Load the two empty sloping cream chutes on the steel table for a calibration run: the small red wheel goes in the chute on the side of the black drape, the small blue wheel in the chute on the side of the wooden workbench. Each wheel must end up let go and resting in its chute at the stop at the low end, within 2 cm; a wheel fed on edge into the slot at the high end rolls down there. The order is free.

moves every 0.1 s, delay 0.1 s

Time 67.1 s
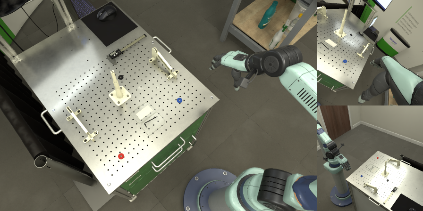C566 R559676357500600499435501576096t515488623i521606624m504606625r487607622l472604602e623616254

hold
Rm500498500
Ri498500500m500481499r500489501l500498501
Ri496500500m500456485r500458494l502476507
Ri495500500m502444462r502436467l506446496
Rm502458456r503448447l507439468
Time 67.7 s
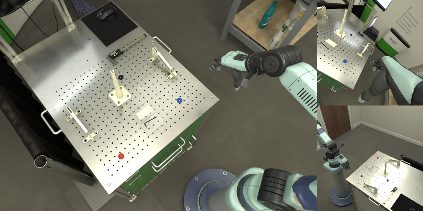C566 R559676357500600499435501576081t515488623i517606624m504562610r488563614l474578609e623616254

Ri498500500m502482468r502476456l504462454
Rl502488463
Rm500499494l500500483
Rt500501500i500499500m500500496r500501495l501500494
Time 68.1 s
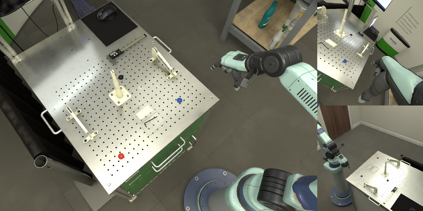C566 R559676357500600499435501576072t515488623i516605624m506544578r490539570l479539562e623616254

R499501500t500505502i500495502
R498503500t500522504i500478504m500499497r500500496l501500498
R495506500t500504501i500497501m500500499r500500499l500501500
R493509500i500502499l500500501
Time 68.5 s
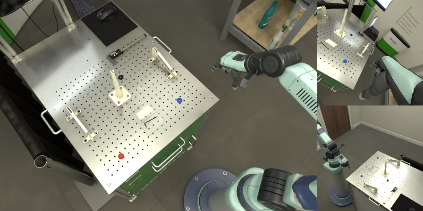C566 R559677357500600499435501576051t515501626i516591627m506543574r490540566l479539559e623615255

R489513500t500496499i500504499l500500501
R486516500t500512502i500487502m500500498r500501498l500500498
R484520501t500503500i500497500m500500501r501500500l501500500
R482522502t500505501i500495501m501500500r500500499l501500500
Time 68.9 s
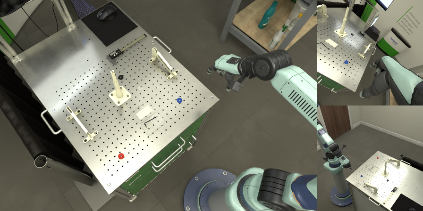C566 R554683357501600499435501576048t515503626i516589627m506544573r490541565l479539559e619615256

R481524502t500514500i500486500m500500498r500500498l500500499
R479526500t500498499i500501499m500500501r500500501l500500501
R478527500t500497498i500506498m500500501r500500501l500500501
R477528501t500493498i500509498
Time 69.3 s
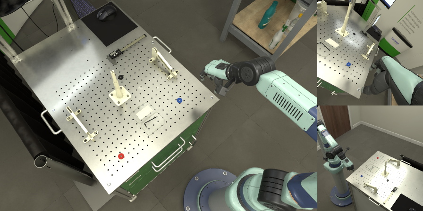C566 R546692357501600499435501576047t515504626i515589626m506543574r490540566l479539559e612613260

R477529502t500499498i500500497
R477529502t500502498i500497497
R477529501t500505493i500495493
R478528500t500505493i500495492
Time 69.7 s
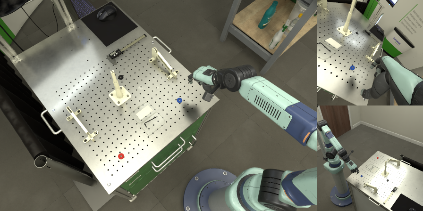C566 R538703358501600499435501576045t515506622i515587622m506544574r490540566l479539560e601613264

R479527500t500503493i500496492
R480525500t500505491i500496492
R481523501t500506491i500496492
R482521501t500506492i500495494
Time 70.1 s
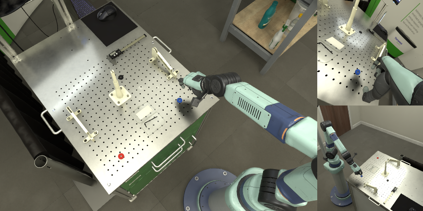C566 R531711358501600499435501576036t516511613i516581612m506544574r490540566l479539560e593613267

R484518501t501505495i501495496
R487515501t501505498i501495499
R490511501t501504499i501495500
R493508500t500504500i500498500
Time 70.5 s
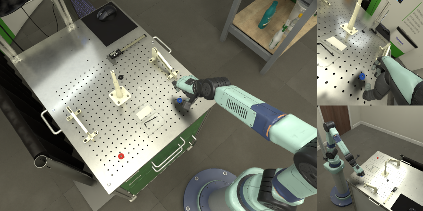C566 R525718359501600499435501576025t516519607i517574608m506544574r490540566l479539560e585615271

Rt500509498i501492497m500500498r500500498l500500498
R499502500t500502500i500499500m499500500r499500500l501500500
Rt500505499i501493498m500500499r500500499l500500499
Rt500497501i499502502m500500501r500500501l500500501
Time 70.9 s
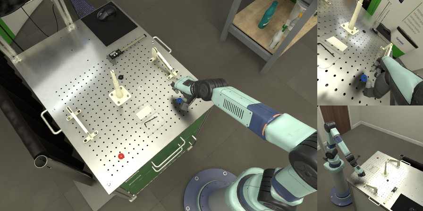C566 R524719359501600499435501576018t516524606i517570607m506544574r490540565l479539559e583615272

hold
Ri499504501
R499501499
R499503499
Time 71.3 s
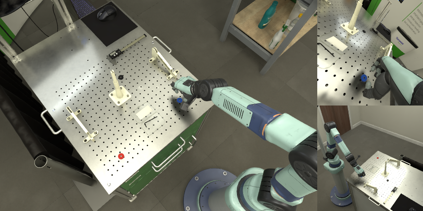C566 R524719358500600499435501576021t516522607i517572608m506544574r490540566l479539560e583615272

R499507499
R500510499
R500513499
R500514498
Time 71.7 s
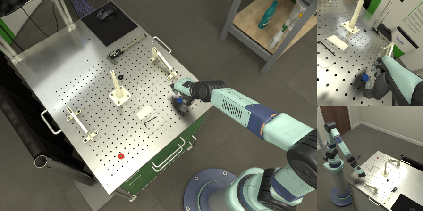C566 R524722358500600499435501576021t516522607i517572607m506544574r490540566l479539560e582616273

R500512499
R499509498
hold
hold
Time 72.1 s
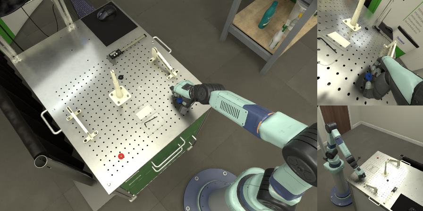C566 R524726358501600499435501576021t516522607i517572607m506544574r490540566l479539560e581616275

hold
R500502500
R500503500
R500505499
R500504499
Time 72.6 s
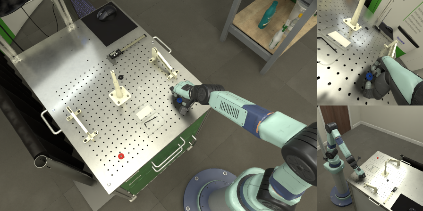C566 R524727358500600499435501576021t516522607i517572607m506544574r490540566l479539560e581616275

hold
hold
Rt501505500i500496501
hold
Ri501496501
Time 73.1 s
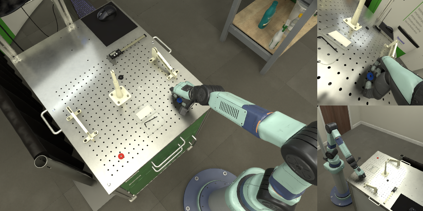C566 R524727357500600499435501576017t517525606i517569607m506544574r490540566l479539560e581616276

Ri500495501
Rt500501500
Rt500502500i500495500
Rt500503500i500495500
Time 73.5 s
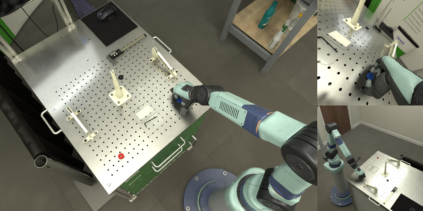C566 R523727357500600499435501576012t517527606i518564607m506544574r490540566l479539560e581616276

Rt500503500
Rt500500499i500499500
Rt500502499i500498499m500500498r500500498l500500498
Ri501497498m500500497r500500497l501500497
Rt501504499i501496499m500500497
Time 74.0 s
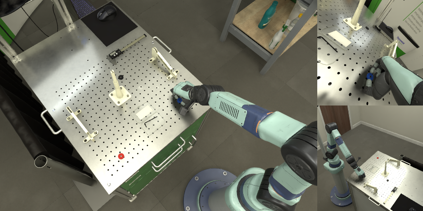C566 R524727357500600499435501576010t517528606i518563607m506544573r490540565l478539559e581616276

R500502500m500500497r500500497l501501497
Rm500500497r500500497
R500502500m500500497l500500498
Rm500500497r500500497l500500498
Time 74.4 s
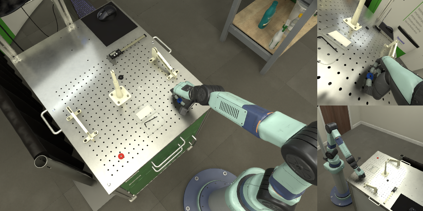C566 R524727357500600499435501576010t518529606i518563607m506544569r490540561l479540555e581616276

hold
R500498500m500500497r500501498l500501498
R500494500
R500491500
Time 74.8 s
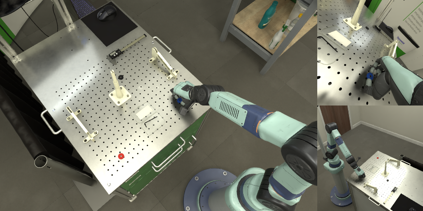C566 R524727357500600499435501576009t518529607i518563608m506544566r490541559l479540553e581616275

R500489500m500501499r500501499l500501499
R499489500
R500489500
R500489500
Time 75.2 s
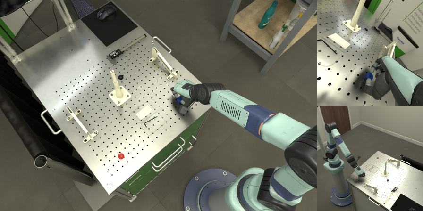C566 R523723357500600499435501576010t518529607i518563608m506545564r490542558l478541552e582615273

R501489500
R500489500
R501490500
hold
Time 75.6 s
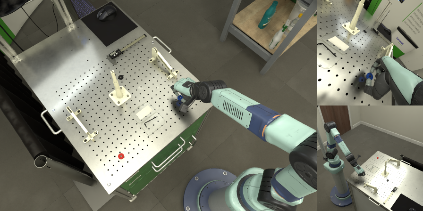C566 R524719357500600499435501576010t518529607i518563608m506545564r490542558l478541552e584615271

R500497500
hold
hold
hold
R500499500
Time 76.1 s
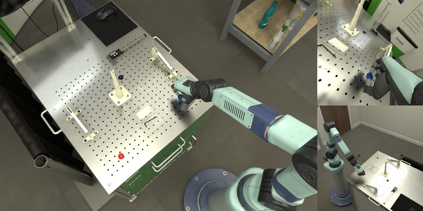C566 R524718357500600499435501576010t518529607i518563608m506545564r490542558l478541552e585615271

R499497500
R499495500499500501500
R499492501
R500490502497500502500
R499487503496500504500
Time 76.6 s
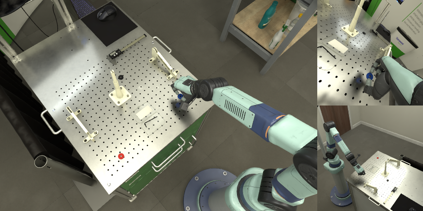C566 R523716357500600498435501576010t518529607i518563608m506545564r490542558l478541552e585615271

R499484504495500506500
R499482505494500507500
R499481506492501508500
R498480508491501509500
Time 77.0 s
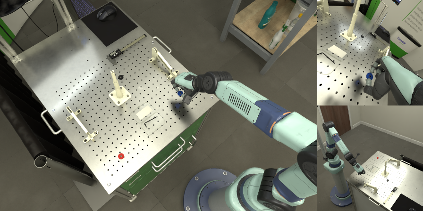C566 R523710359492599491435502576010t518529607i518563608m506545564r490542558l478541552e588614271

R498479510490501510500
R497478513490500511500t499502499i501495498r499501500e492502509
R497478516489500512500e488504513
R496479518488501513500
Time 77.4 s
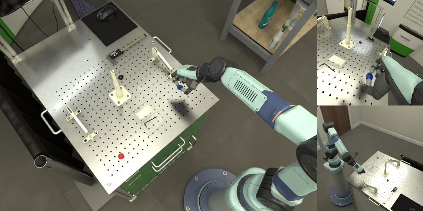C566 R522702362480596479435503576010t518529607i518563608m506545564r490542557l478541552e586615275

R495480521487501514500
R493481523487501515500
R492482525487501515500
R492484526486501515500
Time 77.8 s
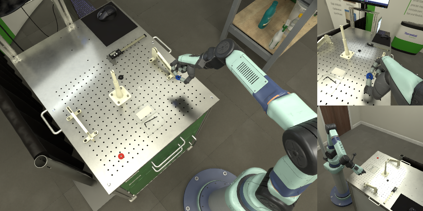C566 R519694370463586465435504576010t518529607i519563608m506545564r490542558l478541552e580618284

R490488528486501516500
R489491530486501516500
R488494531486501516500
R488496531485501516500
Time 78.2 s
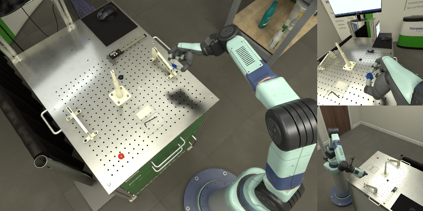C566 R515689380448570451435505576010t517529607i519563608m506545564r490542558l478541552e575624298

R487500530485501516500
R487503530486501516500
R486506529486501515500e492528540
R487508528487501515500
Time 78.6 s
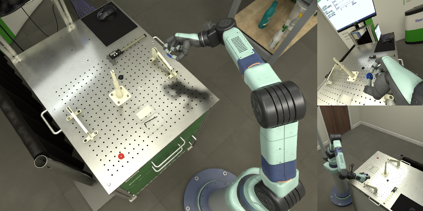C566 R510688391435548441435506576010t517529607i519563608m506545564r490542558l478541552e572633314

R486509526487501514500
R487510525487501514500
R487512523488501513500
R489514521489502513500
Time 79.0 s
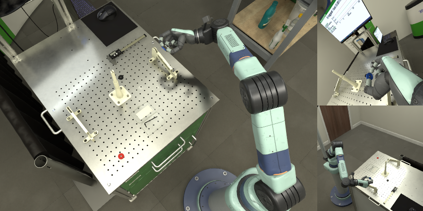C566 R505691401429526435434507575010t517529607i519563608m506545564r490542558l478541552e571644327

R489515518490502512500
R489516516490501510500
R490516514491501509500
R492515513492501508500
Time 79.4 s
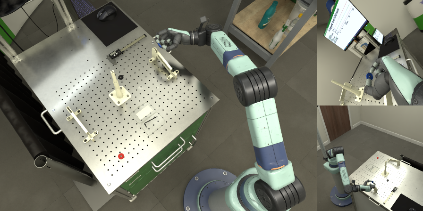C566 R501696408425507434434507575010t517529607i519563608m506545564r490542558l478541552e571654336

R493513510494501507500
R493512508495500505500
R494510506497500504500
R496509505498501503500
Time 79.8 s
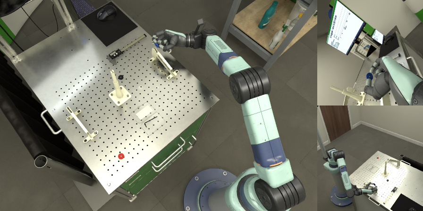C566 R499700411425496434434507575010t517529607i519563608m506545564r490542558l478541552e571660340

R497507503
R498504502
hold
hold
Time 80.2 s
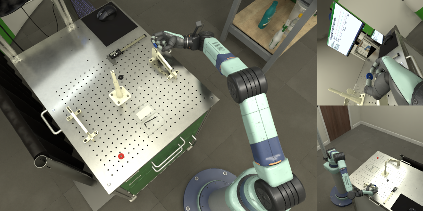C566 R497703413424493435434507575010t517529607i519563608m506545564r490542558l478541552e571663341

hold
R500501500
R500502500499499500500
R500504500498499501500
R499505500498500502500
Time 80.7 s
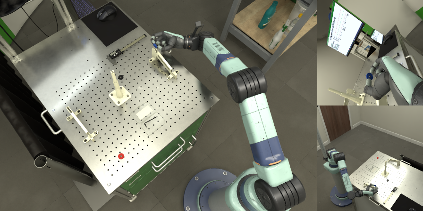C566 R497703413425493434434508575010t517529607i519563608m506545564r490542558l478541552e571663342

R499505501
R500505501499500502500
R500504501499500502500
R500503500
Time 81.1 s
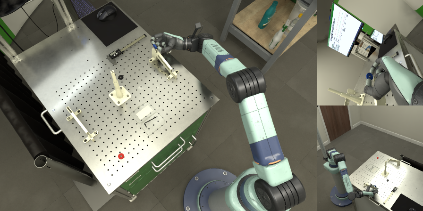C566 R497705413425489435434507575010t517529607i519563608m506545564r490542558l478541552e571666343

R500502500499500501500
R500501500
hold
hold
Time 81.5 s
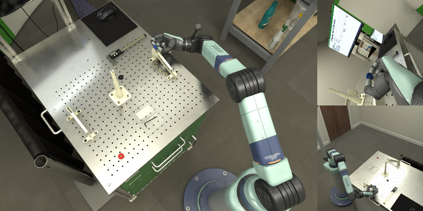C566 R497706413425488435434507575010t517529607i519563608m506545564r490542558l478541552e572666343

R500501500
hold
R500503500
R500503500e496503500
R500504500
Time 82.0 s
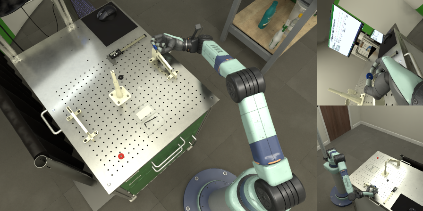C566 R497706413425488435434507575010t517529607i519563608m506545564r490542558l478541552e571667343

R500504500
R501504500
R500504500
hold
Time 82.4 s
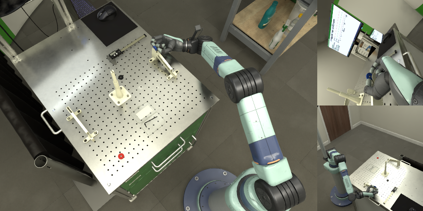C566 R497708413425488435434507575010t517529607i519563608m506545564r490542558l478541552e571668344

R500502500
hold
hold
Rt500501499i500498499
Rt501500500i500499500
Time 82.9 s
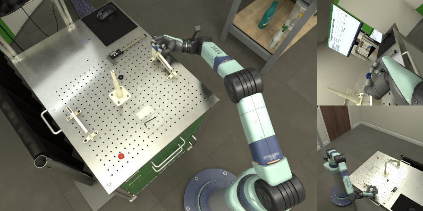C566 R497708413425488435434507575010t517529607i519563608m506545564r490542558l478541552e571668344

Rt500498500i500502500
Rt499495500i500505500
Rt499492501i499509500m500499502r500500502l500500502
Rt499494500m500499505r500500503l501498503
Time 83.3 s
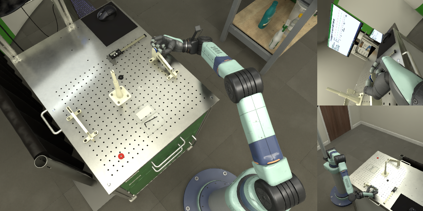C566 R497708413425488435434507575013t518527607i518565608m506545564r490542558l478541552e571668344

Rm500499507r500498506l500499503
Rt500500499m500500506l501498503
Ri499500499m500500505r500499504l501498503
Rl501499503
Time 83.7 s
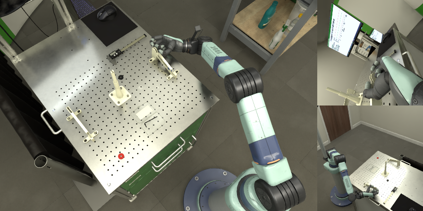C566 R497708413425488435434507575021t517521607i517572608m506544572r490540563l478539556e571668344

Rr500500502
hold
Rl500500501
Rl500500501
R500499500
R500497500501500499500
R501494500501500498500
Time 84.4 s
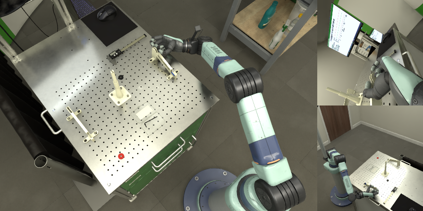C566 R497708413425488435434507575021t517522607i517572607m506543574r490540566l479539559e571668344

R502491500502500497500
R503487500504500496500
R503483499505500495500
R504480497506499494500
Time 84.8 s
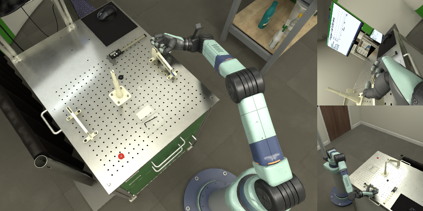C566 R498705413425493434434507575021t517522607i517572607m506543574r490540566l479539559e571664342

R505477495507499493500
R505475491508499492500
R505473487509499491500
R504473482509499490500
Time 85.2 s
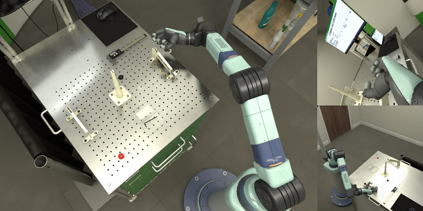C566 R500697410425506434434507575021t517522607i517572607m506543574r490540566l479539559e571655336

R504473477510499490500
R503474472511499489500e495464464
R501476467512499488500
R499478464513499487500
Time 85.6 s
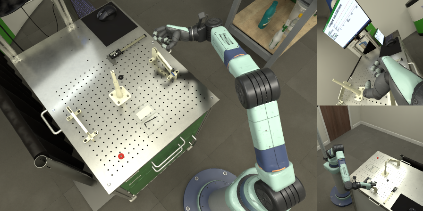C566 R501687402428525435434506575021t517522607i517572607m506543574r490540566l479539559e570642323

R498481460513499487500
R496484457514498486500
R495487455514498485500
R493490453514498485500
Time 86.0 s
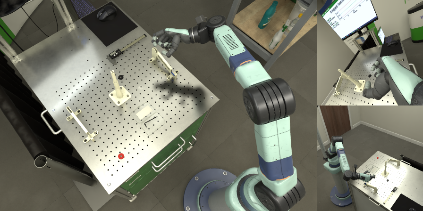C566 R500681387435547440434504575021t517522607i517572607m506543574r490540566l479539559e571629305

R492492450515498485500
R490495448515498484500
R489497448515499484500
R488500449516499484500
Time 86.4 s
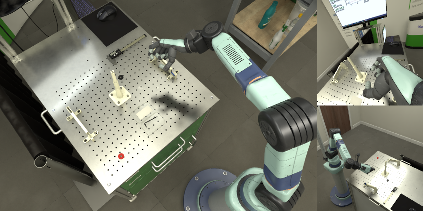C566 R498679371445566448433503575021t517522607i517572607m506543574r490540566l479539559e574621290

R486502449516499484500
R484505449516498484500
R482507449516498484500
R481509450516498484500
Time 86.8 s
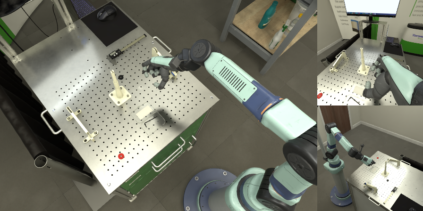C566 R493681352461584463433502574021t517522607i517572607m506543574r490540566l479539559e583615274

R480510451516499484500
R479513452515499484500
R478515454515499484500
R479517456515499484500e488502484
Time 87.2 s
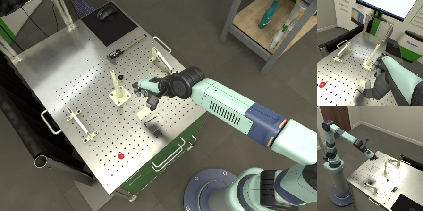C566 R486685334480596480432501573021t517522607i517572607m506543574r490540566l479539559e588614266

R480519457515499484500
R479520458515499485500
R479521461514499486500
R479522464514499486500
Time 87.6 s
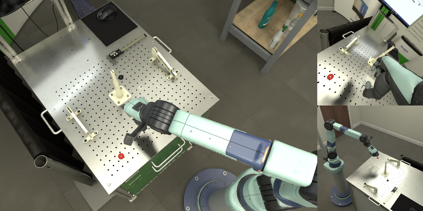C566 R478693317502600501431501572021t517522607i517572607m506543574r490540566l479539559e580616258

R481524467513499487500
R482525470512499487500
R483526474512499488500
R484527477511499489500
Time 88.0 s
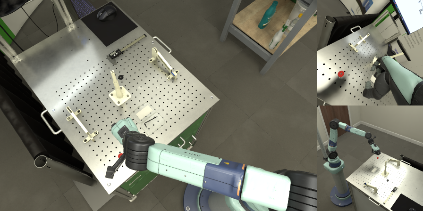C566 R471701305518597517430501572021t517522607i517572607m506543574r490540566l479539559e568621250

R485528480510499489500
R487527485509499490500e469521476
R490526488509499491500
R492523491508499493500
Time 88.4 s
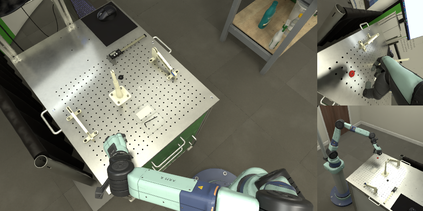C566 R466711299531590530429501571021t517522607i517572607m506543574r490540566l479539559e556628241

R495522494507499493500
R496519496505500494500
R498517498504500495500
R500513499504500497500
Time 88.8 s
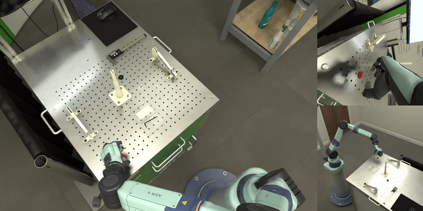C566 R464718297538585537429501570021t517522607i517572607m506543574r490540566l479539559e551633237

R500508499503499498500
R500504499
R500502500500500499500
hold
